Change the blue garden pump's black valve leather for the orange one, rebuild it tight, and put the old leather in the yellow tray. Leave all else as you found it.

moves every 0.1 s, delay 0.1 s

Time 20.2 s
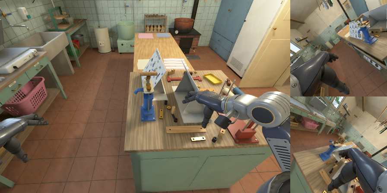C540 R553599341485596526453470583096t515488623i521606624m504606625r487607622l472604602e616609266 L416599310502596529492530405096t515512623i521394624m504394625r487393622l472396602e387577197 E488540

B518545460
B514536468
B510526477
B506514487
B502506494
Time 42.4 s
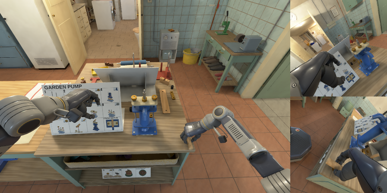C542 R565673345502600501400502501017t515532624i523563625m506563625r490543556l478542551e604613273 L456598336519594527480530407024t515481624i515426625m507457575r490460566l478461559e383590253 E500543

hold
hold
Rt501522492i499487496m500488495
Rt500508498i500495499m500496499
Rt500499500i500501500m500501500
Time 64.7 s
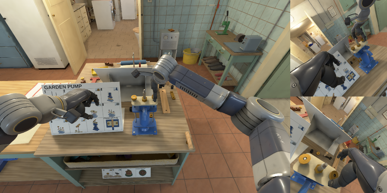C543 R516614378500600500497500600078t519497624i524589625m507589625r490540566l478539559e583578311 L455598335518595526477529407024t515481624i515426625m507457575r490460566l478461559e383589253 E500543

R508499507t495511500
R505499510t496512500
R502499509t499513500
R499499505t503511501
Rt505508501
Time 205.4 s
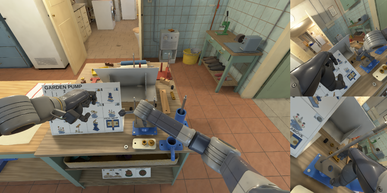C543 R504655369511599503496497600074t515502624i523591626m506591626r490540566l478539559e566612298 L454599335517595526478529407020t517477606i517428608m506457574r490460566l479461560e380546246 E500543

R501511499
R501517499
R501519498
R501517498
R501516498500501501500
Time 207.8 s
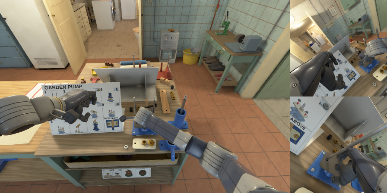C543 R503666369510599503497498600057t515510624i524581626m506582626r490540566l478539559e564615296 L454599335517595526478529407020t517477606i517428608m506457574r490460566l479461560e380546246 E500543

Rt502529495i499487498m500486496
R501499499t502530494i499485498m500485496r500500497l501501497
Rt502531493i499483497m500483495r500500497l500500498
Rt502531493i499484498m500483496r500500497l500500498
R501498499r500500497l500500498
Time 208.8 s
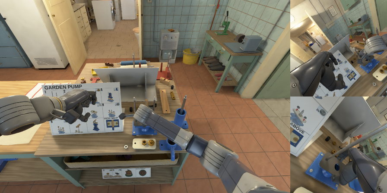C543 R503660369510599503497497600052t516513625i524580626m507580625r490541558l478541553e565615296 L454599335517595526478529407020t517477606i517428608m506457574r490460566l479461560e380546246 E500543

R501479499r499501498l500501498
R501478499
R501479499
R501479499
R501479499
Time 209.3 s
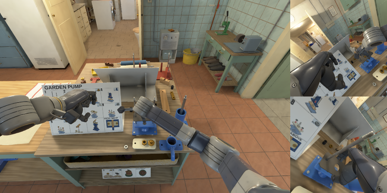C543 R503649369510599503497498600052t516513625i524580626m507580625r490542556l478542551e565612299 L454599335517595526478529407020t517477606i517428608m506457574r490460566l479461560e380546246 E500543

R501479499
R501480499
R501479499
R501479499
R501479499
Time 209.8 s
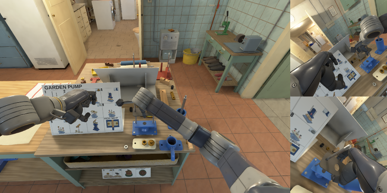C543 R503638369510599503497498600052t516513625i524580626m507580625r490542556l478542551e565609301 L454599335517595526478529407020t517477606i517428608m506457574r490460566l479461560e380546246 E500543

R501480499
R501479499
R501479499
R501479499
R501479499
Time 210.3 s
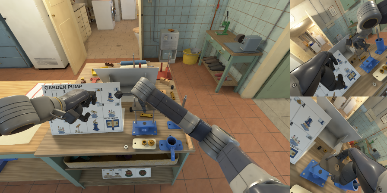C543 R503627370510599503497498600052t516513625i524580626m507580625r490542556l478542551e564604304 L454599335517595526478529407020t517477606i517428608m506457574r490460566l479461560e380546246 E500543

R501480498
R501479499
R501479499
R501479499
R501479499
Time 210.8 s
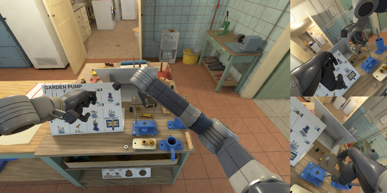C543 R503616369510599503497498600052t516513625i524580626m507580625r490542556l478542551e563600307 L454599335517595526478529407020t517477606i517428608m506457574r490460566l479461560e380546246 E500543

R501480499
R501483499
R501490499
hold
hold
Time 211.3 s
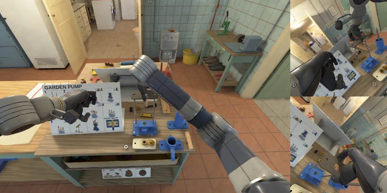C543 R503609370510599503497498600052t516513625i524580626m507580625r490542556l478542551e561595310 L454599335517595526478529407020t517477606i517428608m506457574r490460566l479461560e380546246 E500543

R506498485501501501500
R511498470501502501500
R517500460500503501500
R524502457499504502500e519518488
R534509463e528521482
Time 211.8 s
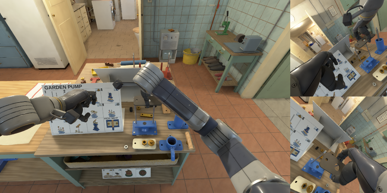C543 R507608359508600503499497600052t516513625i524580626m507580625r490542556l478542551e565600307 L454599335517595526478529407020t517477606i517428608m506457574r490460566l479461560e380546246 E500543

R544515472e534525475
R549517478e535526469
R550519481e534526465
R545524483e529526459
R538531485e522528453
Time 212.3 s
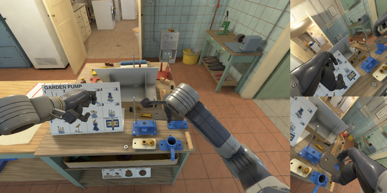C543 R529616345507600503501497600052t516513625i524580626m507580625r490542556l478542551e582613292 L454599335517595526478529407020t517477606i517428608m506457574r490460566l479461560e380546246 E500543

R523542490e510529452
R509551495e499528454
R501554499e493523458
R499552500e490519462
R500549501e489516466
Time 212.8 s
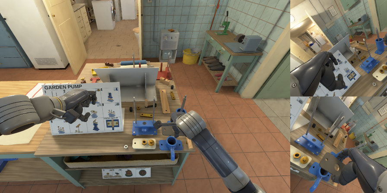C542 R540643341507600502501498600052t516513625i524580626m507580625r490542556l478542551e586628268 L454599335517595526478529407020t517477606i517428608m506457574r490460566l479461560e380546247 E500543

R501546501e488512472
R501537501e490508478
R501528500e493506485
R501520500e495504490
R501514499e496503493
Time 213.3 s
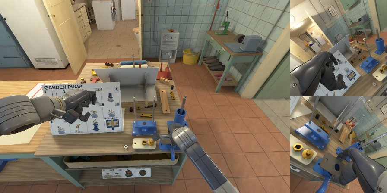C542 R540663342507600502501498600052t516513625i524580626m507580625r490542556l478542551e581634254 L454599335517595526478529407020t517477606i517428608m506457574r490460566l479461560e380546247 E500543

R501507499e498501496
Re500500499
R501500499
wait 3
R501500500
hold
hold
Rt501524496i499489499m499488498r500501500
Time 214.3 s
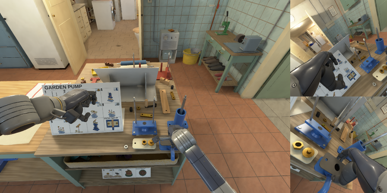C542 R540666342507600502501498600053t515513625i524580626m507580625r490542556l478542551e580635252 L454599336517595526478529407020t517477606i517428608m506457574r490460566l479461560e380546247 E500543

Rt500508499i500496499m500496499
Rt500499500i500501500m500501500r500499500
Rt500498500i500502500m500502500r500499500
Rt500497500i500504500m500503500
Rt500497500i500504500m500504500
Rt500489500i500510500m500510500r500499502l500498504
Rt500492500i500508500m500508500r500499506l500499503
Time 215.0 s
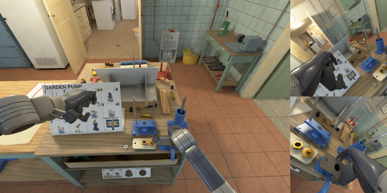C542 R540666342507600502501498600061t515508624i524585625m507584625r490541556l478542551e580635252 L454599335517595526478529407020t517477606i517428608m506457574r490460566l479461560e380546247 E500543

Rt500495500r500499505l501498506
Rl501500503
R500498499t500501500r500500505l500500503 L500499498
R500489499l500500502 L492498494500500501500e499504489
R501478499501500500500r500501503 L483497490501500503500e497508476
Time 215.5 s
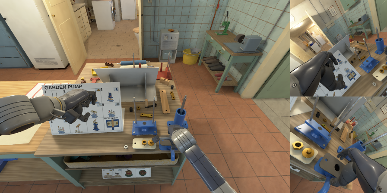C542 R540666342507600502501498600075t515502625i524592625m507591625r490540563l478540557e580635252 L453599335517595526478529407020t517477606i517428608m506457574r490460566l479461560e380546246 E500543

R504472497r500500502 L475497485501501504500e500502465
R509469495502498501500r500500501l500500501 L470497483501501504500
R516466492503496502500 L470497484501501504500e505500461
R523463489504494502500 L474498487501501504500e503511467
R526460487505493502500l501499501 L480499491501501503500
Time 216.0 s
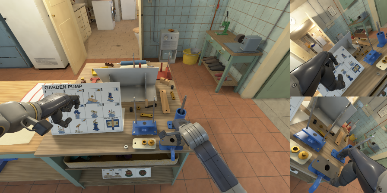C542 R545649340505600506497494600075t515502625i524592625m507591625r490540566l478540559e583633253 L438598328511596528474529408020t517477606i517428608m506457574r490460566l479461560e381547228 E500543

R526458487506493502500e516495489 L487499494501501502500
R525457488506493502500e520491495 L494499496
R524457488505493502500e522489499
R524457488505493502500e523487500
R526457487505493502500e524486499
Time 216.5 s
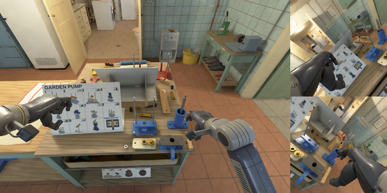C542 R558626335500598518485483597075t515502625i524592625m507591625r490540566l479539560e592630249 L433597326509595529473530409020t517477606i517428608m506457574r490460566l479461560e382551220 E500543

R525459488505493503500e525485499
R523461489505493503500e524484499
R521464490505494502500e521484499 L500499499
R519468490504495502500e518485498
R515476492503496502500
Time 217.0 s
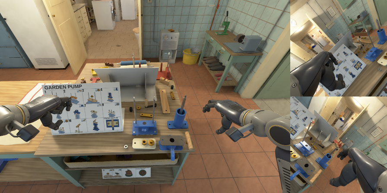C542 R570605329494596527474472592075t515502625i524592625m507591625r490540566l479539560e604622248 L433597326509595528473530408020t517477606i517428608m506457574r490460566l479461560e381551220 E500543

R511484494502497501500
R505492496
R502497498
hold
hold
hold
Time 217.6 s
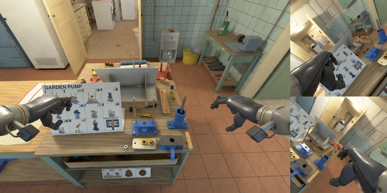C542 R574599327491595529471470591075t515502625i524592625m507591625r490540566l479539560e609618247 L433597326509595528473530408020t517477606i517428608m506457574r490460566l479461560e381551220 E500543

hold
hold
R499500498 L499499499
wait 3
B500497500
B499490501
